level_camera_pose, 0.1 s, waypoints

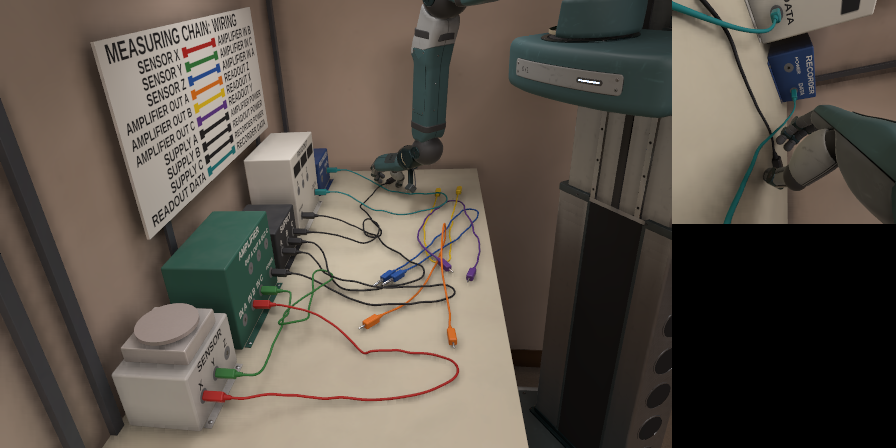R 106 545 1368, 11 78 61, -85 -25 47, 38, tips 16 22 125, 24 75 125, 6 75 125. Base. Camera 567, -4 44 90, 100 9 0
R527636592511578561415475547038t500500500i500500500m500500500 B500500500

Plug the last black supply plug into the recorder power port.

R527631592511578561415475547045t506495500i500502500m500502500
